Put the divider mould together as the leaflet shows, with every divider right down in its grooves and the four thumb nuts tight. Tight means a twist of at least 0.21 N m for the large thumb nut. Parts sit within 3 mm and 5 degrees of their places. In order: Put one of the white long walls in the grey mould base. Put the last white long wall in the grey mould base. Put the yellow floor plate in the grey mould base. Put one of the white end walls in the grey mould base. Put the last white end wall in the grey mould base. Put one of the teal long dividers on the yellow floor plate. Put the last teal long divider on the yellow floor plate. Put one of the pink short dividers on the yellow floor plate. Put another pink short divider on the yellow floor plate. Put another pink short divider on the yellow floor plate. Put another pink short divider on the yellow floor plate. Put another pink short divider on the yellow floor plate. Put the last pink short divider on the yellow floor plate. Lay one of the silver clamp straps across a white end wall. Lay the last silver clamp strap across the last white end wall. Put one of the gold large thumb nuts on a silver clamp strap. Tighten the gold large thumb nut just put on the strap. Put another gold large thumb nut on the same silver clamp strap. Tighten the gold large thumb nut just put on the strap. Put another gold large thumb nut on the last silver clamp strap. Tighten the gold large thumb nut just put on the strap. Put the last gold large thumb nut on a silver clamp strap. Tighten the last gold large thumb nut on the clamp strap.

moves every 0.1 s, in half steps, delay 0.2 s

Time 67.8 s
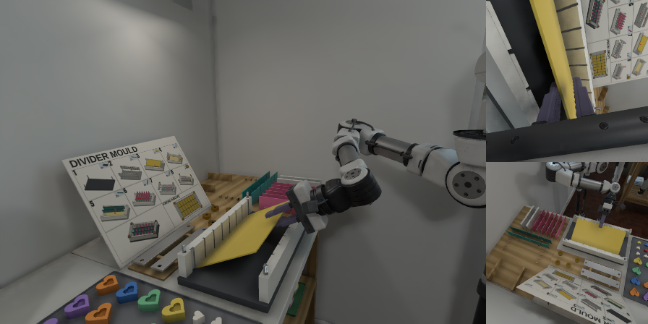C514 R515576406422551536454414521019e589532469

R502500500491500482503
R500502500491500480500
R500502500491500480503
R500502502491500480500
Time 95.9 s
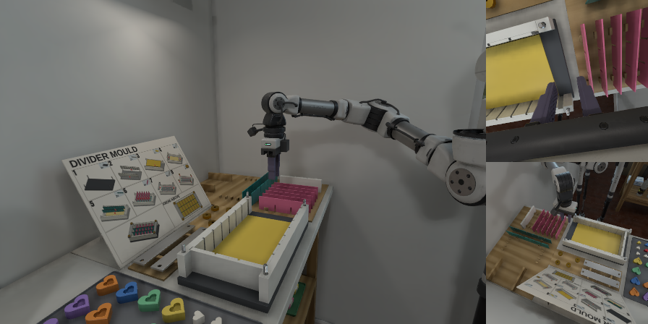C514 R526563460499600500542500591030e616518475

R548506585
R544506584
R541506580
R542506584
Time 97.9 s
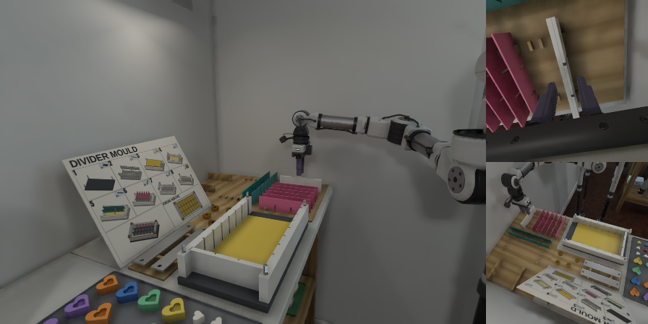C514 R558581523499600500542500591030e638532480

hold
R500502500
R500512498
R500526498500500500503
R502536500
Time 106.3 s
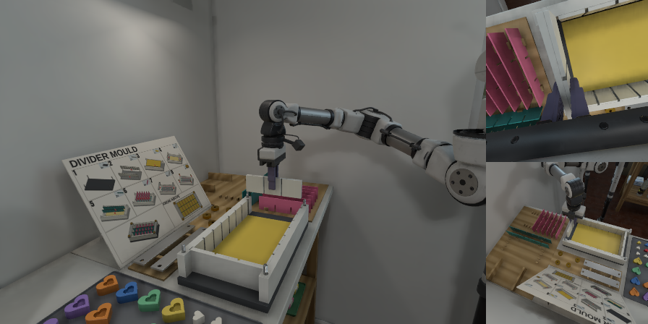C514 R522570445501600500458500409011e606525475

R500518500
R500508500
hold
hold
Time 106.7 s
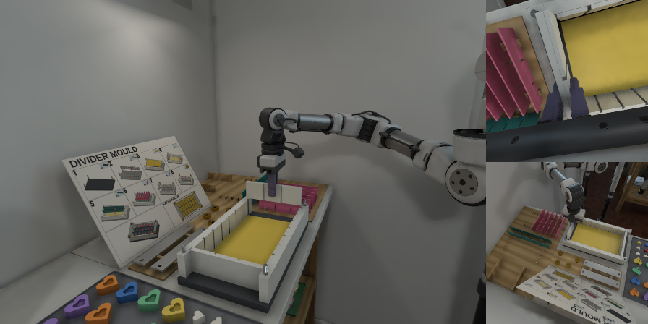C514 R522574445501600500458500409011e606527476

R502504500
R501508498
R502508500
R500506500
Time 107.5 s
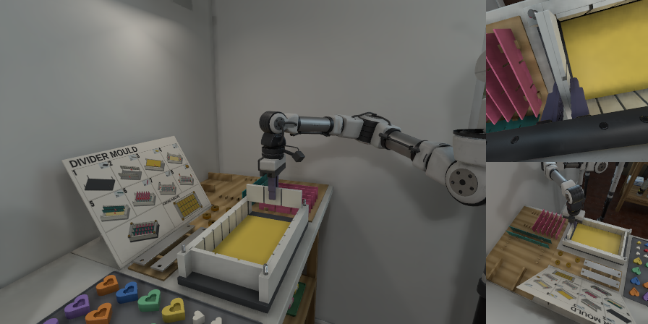C514 R522577445501600500459500409011e606529476

hold
R500500500
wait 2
R500510500
R502520501
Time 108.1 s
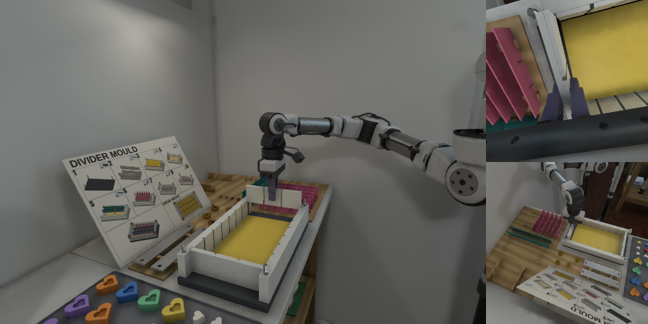C514 R522577445501600500459500409011e606529476

R502526501
R500526502
R500528500
R500530500
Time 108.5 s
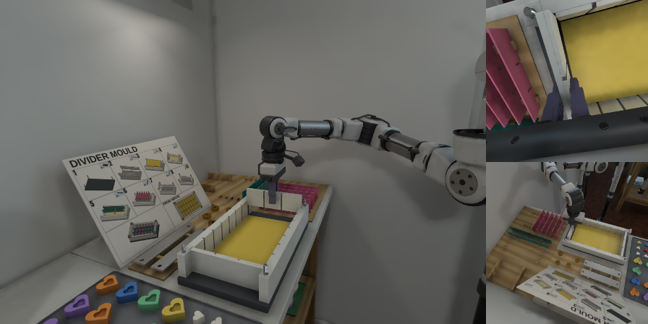C514 R522581445501600500459500409011e606531476

R500528500500500502500
R500526502
R500522500
R498516499
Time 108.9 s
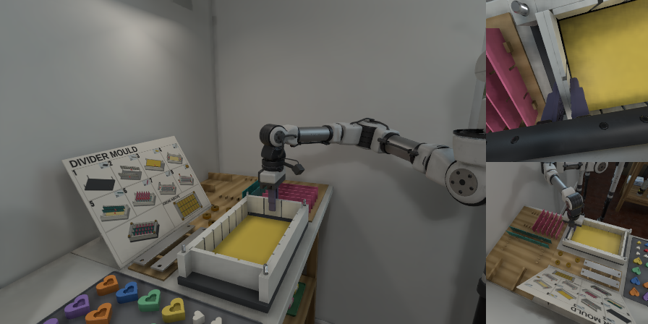C514 R522587445500600500459500409011e607534477

R498508499
hold
hold
R500504500500500500519
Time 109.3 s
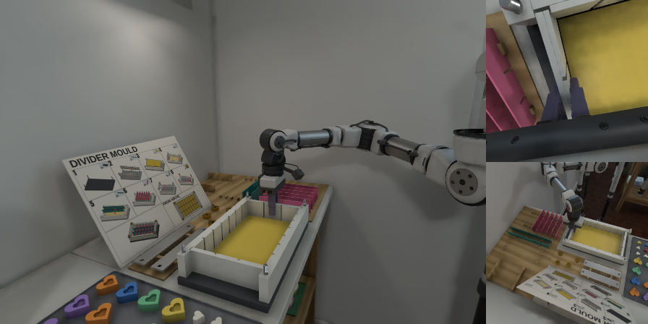C514 R522590445500600500459500409011e606535477

R500502500
hold
R500500500
hold
hold
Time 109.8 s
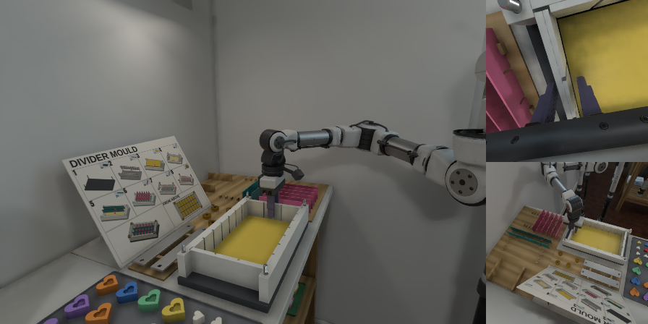C514 R522590445500600500459500409030e606535477

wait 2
R500488498
R500474498
R500458498
R500448498
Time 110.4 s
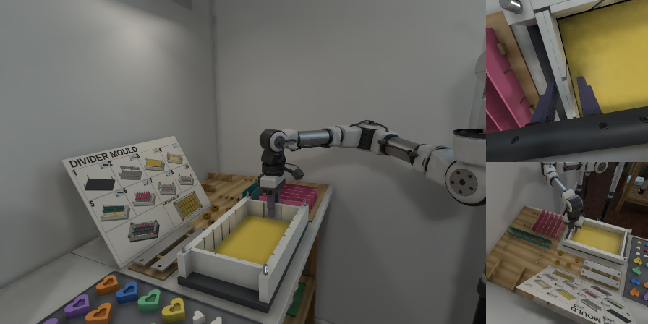C514 R522587445500600500459500409030e606534477

R499438496500502500500
R500432490500506500500
R501434479500512500500
R503440472500516500500
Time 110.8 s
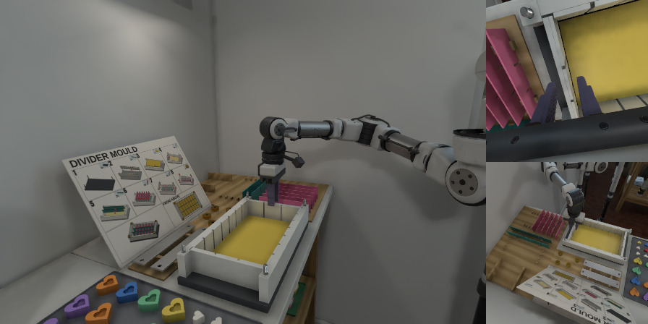C514 R522577444500600500458500409030e606528476

R507450471500518500500
R510460473500518500500
R508468475498516500500
R505474480500512498500
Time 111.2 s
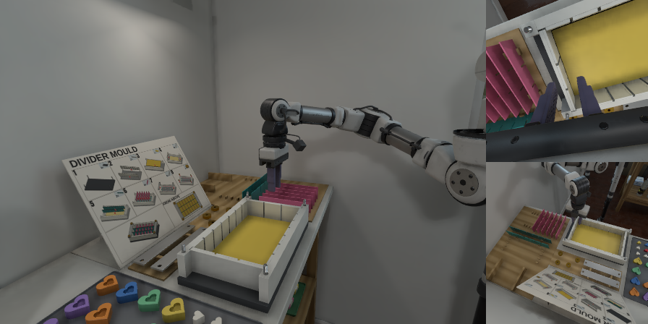C514 R523564438500600500446500416030e605521474

R503482487500510498500
R500488492
hold
hold
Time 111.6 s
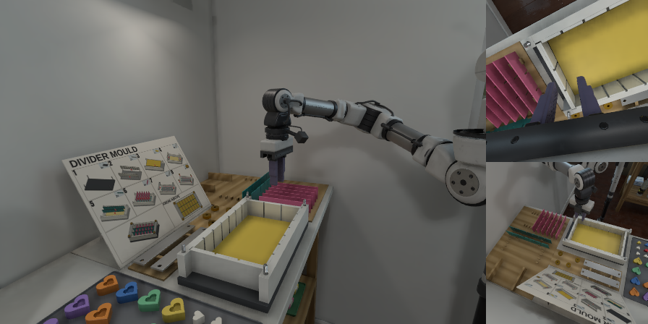C514 R524560435500600500440500420030e604518472

R500502500500502500500
hold
hold
B502500500
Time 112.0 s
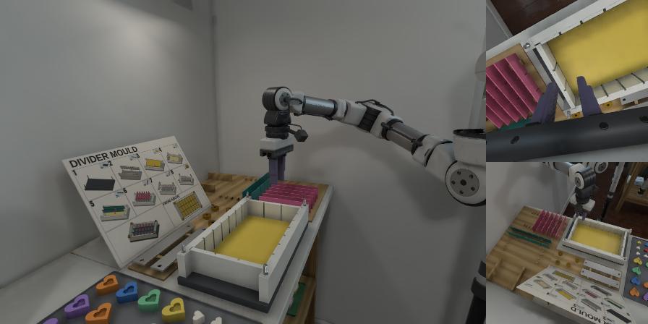C514 R524560435500600500440500420030e604518472

B510502500
B524506500
B538510500
B545511501
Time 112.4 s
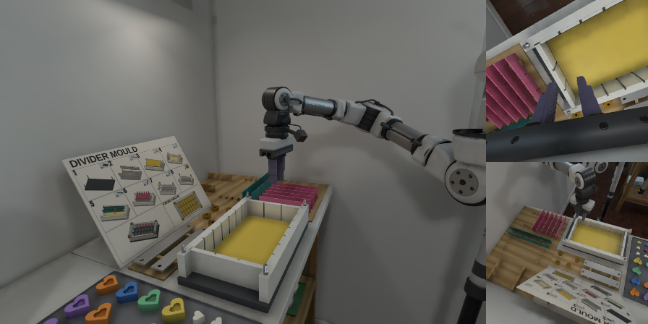C514 R520560436500600500440500420030e600518473

R498502500 B541510501
B527507500
hold
hold
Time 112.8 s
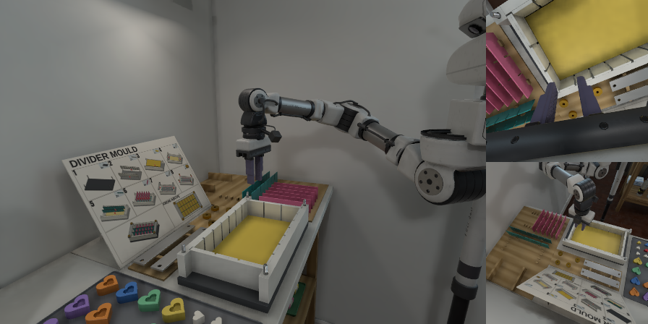C514 R504561439501600500440500420030e584518476

hold
hold
hold
hold
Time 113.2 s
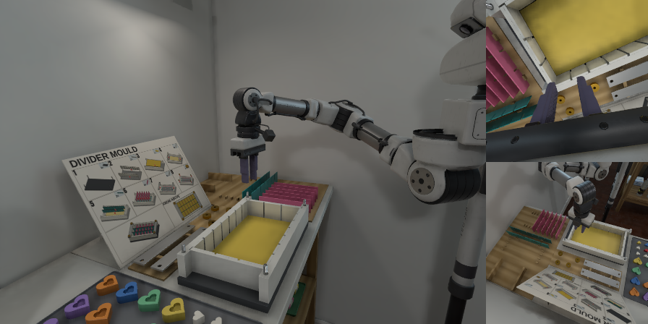C514 R504560439500600500440500420030e584518476

hold
R502502508500504500500
R504504517500510500500
R507504527500518500500
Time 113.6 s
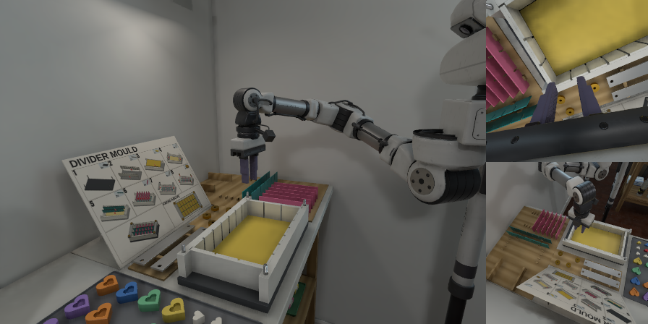C514 R503560439500600500440500420030e584518476

R506504533500522500503
R509504543500526500500
R512504548500530500500
R514504556500534500500
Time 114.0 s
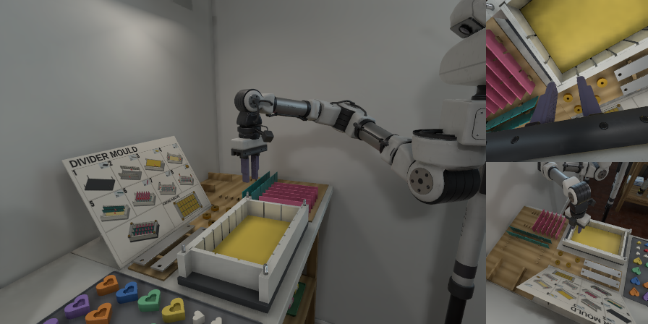C514 R505561445500600500430500429030e588518477

R513504559500536500494
R513506561500536500500
R513508559500536500493
R515508558500536500500
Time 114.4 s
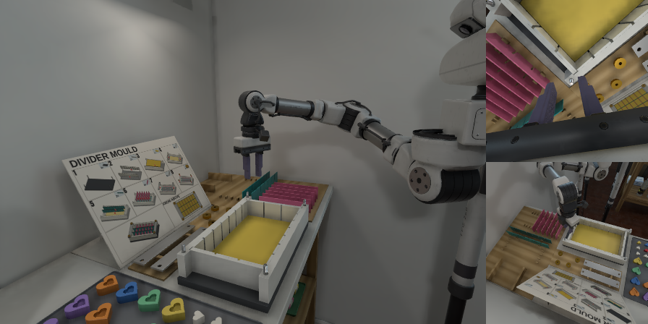C514 R507562456500600499415500448033e594518479

R515508558502536500500
R513508559502536500500
R510508557500536500500
R510508557500536500500
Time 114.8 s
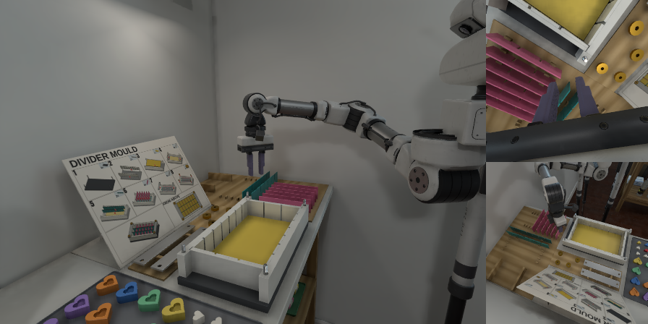C514 R510564468501600500404500471026e599519480

R511508559500536500503
R515506558502536500500
R517506558502536500497
R517506560500536502500
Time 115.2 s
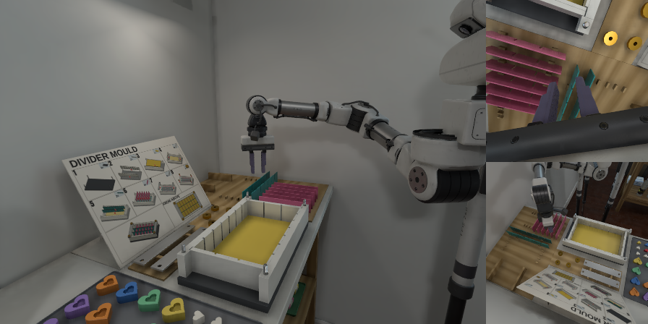C514 R512565481500600499400500497026e602519481

R513508561500536502493
R513508561500536500500
R513510559502534500500
R512520557502528500500
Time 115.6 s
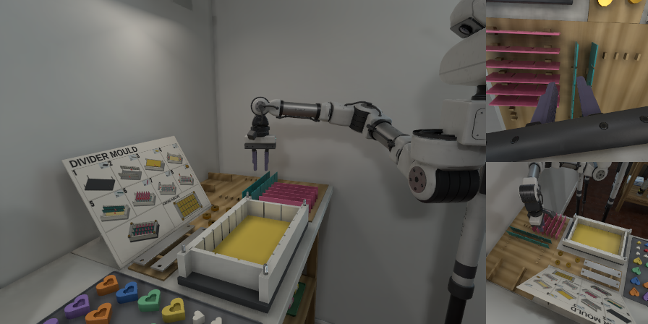C514 R515567493500600500403500523022e604520481

R514530554500520500500
R515538552500512500500
R517542549
R513540544
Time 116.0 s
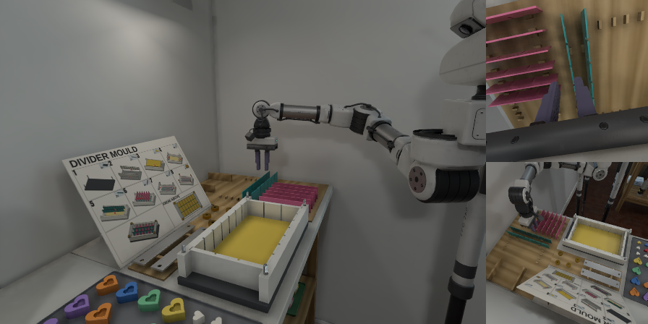C514 R518571505500600499409500540022e605523482

R509538537
R505532530
R503524522
R502518518
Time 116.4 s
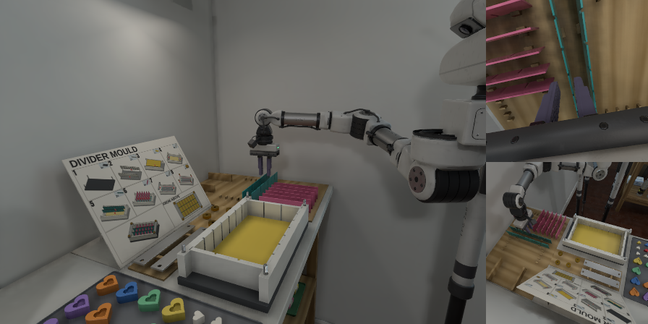C514 R520579513500600500409500541022e605527483

R501512512
R501506506
R500502502
hold
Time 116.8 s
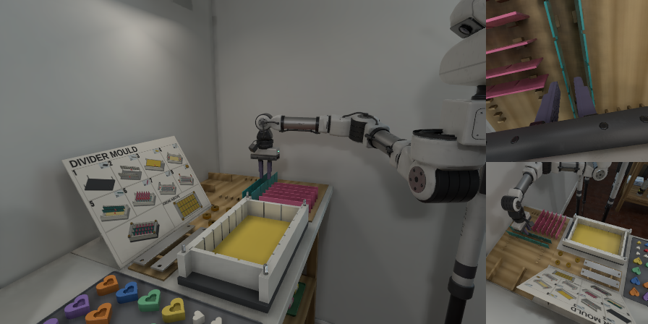C514 R521583516500600500409500541022e605529483

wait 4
R501500498
hold
hold
hold
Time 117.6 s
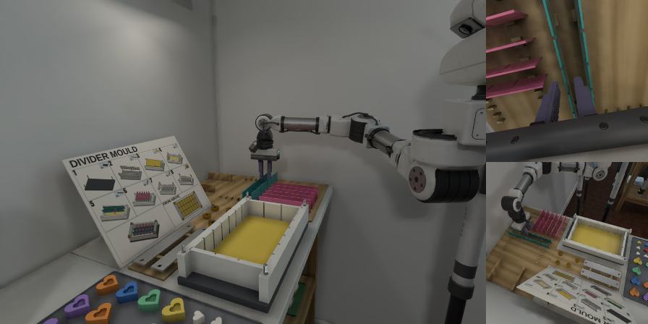C514 R521583516500600500409500541022e605529483

R500510500
R500520500500500500503
R502532500498502500500
R501536498
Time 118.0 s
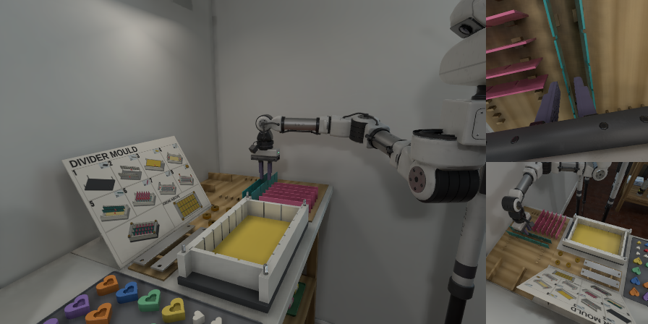C514 R521585516500600500409500541022e605530484

R501536498
R502528500500500502503
R504522501500500502495
R504516501
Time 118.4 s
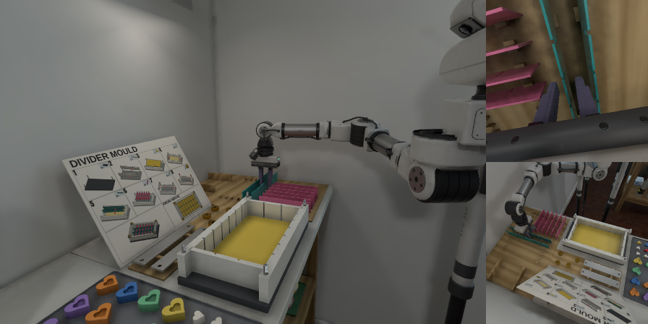C514 R521592516499600499409500542025e606533484

hold
R500502500500500500506
R500500500500500500480
hold
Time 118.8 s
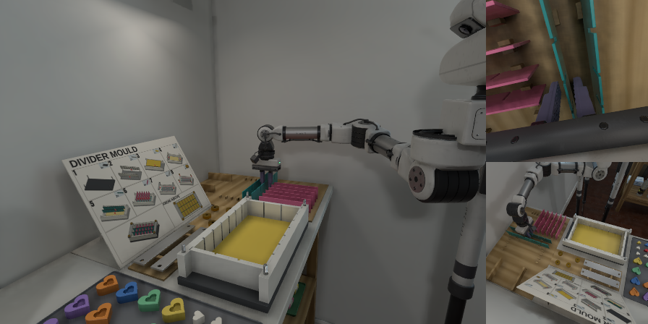C514 R522594516499600499409499542020e607534484

hold
hold
hold
hold
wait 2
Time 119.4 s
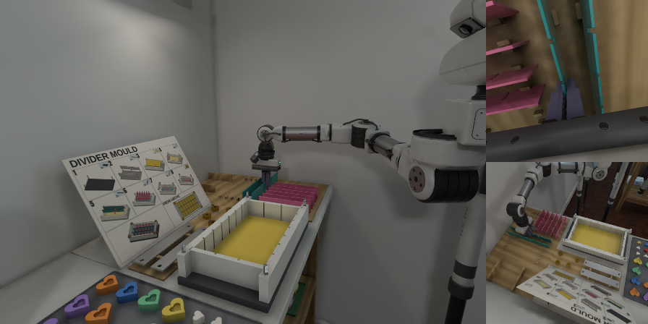C514 R522594516499600499409499542002e607534484

R502486500
R502472500
R502456500
R500448498
R498442499
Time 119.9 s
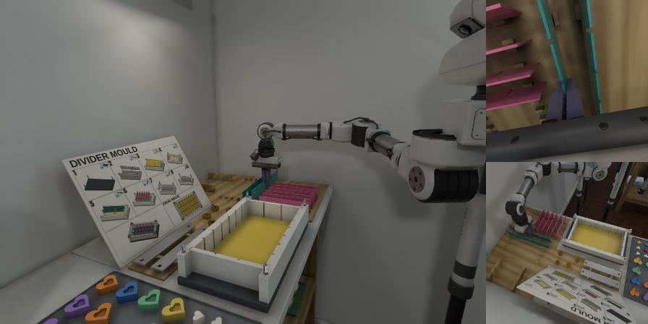C514 R522589516499600499409499542002e607532484

R498442499
R500440500
R498440500
R497444497
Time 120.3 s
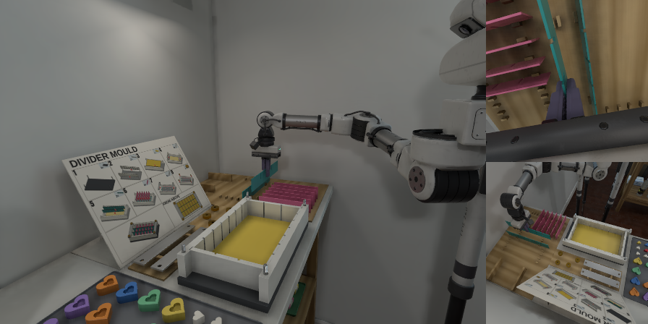C514 R522577516499600499409499542002e606526483

R499452488
R499468465
R498480443
R495490423
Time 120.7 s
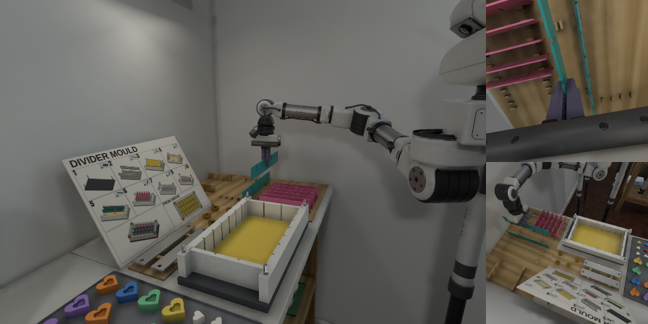C514 R521567513499600500409499542002e606521482

R494492411
R493494405
R493494407
R491496407
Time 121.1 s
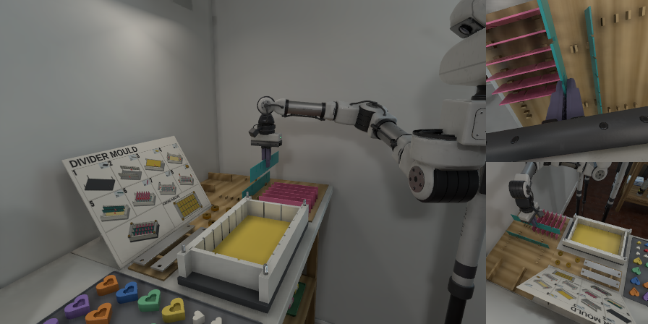C514 R520565495499600500409499542002e609518481

R491498407e496482493
R491500405
R491502405
R492502403
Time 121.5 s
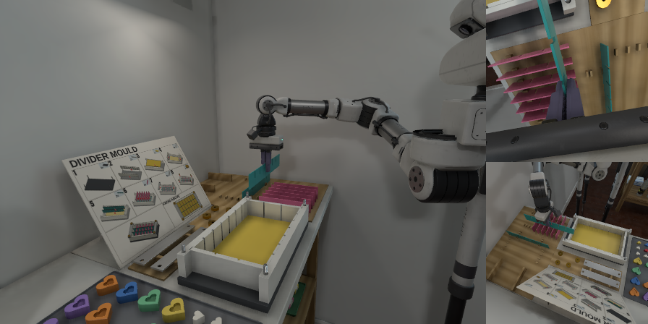C514 R519565476499600500409499542002e609515479

R494500401e476514504
R494498401
R493500405
R493500405
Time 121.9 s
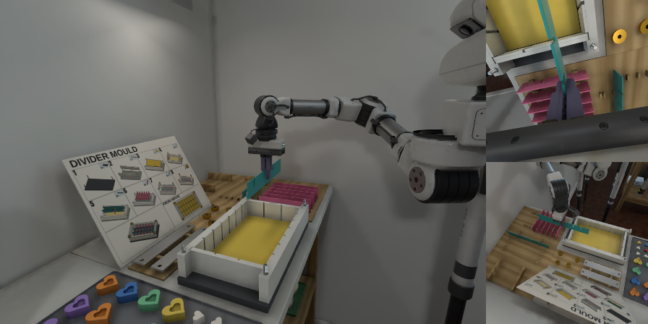C514 R517565456499600500409499542002e605516479

R493500405498498500500
R493498405e452508498
R491498407e442522498
R490500410
